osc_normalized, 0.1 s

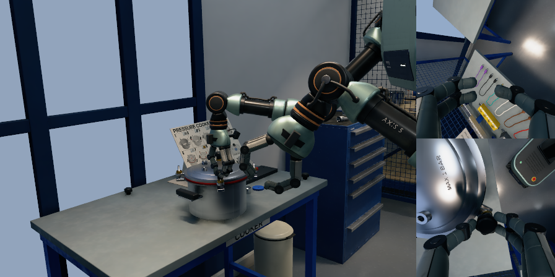R 608 -186 194, 1 1 -100, -74 67 0, 27, tips 0 -22 145, 12 21 146, -12 21 146. L 437 282 319, 58 0 -81, -81 0 -58, 25, tips 0 22 130, 12 -20 131, -12 -20 130. Base. Camera 368 983 556, 22 -95 -20, -97 -22 -4

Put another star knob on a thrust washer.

[-0.003, 0.000, 0.001, -0.004, 0.013, -0.352, 0.82, 0.000, -0.012, 0.002, 0.000, 0.010, 0.000, 0.000, 0.010, 0.005, 0.000, 0.000, 0.000, 0.000, 0.000, 0.000, 0.61, 0.000, 0.000, 0.000, 0.000, 0.000, 0.000, 0.000, 0.000, 0.000, 0.000, 0.000, 0.000]
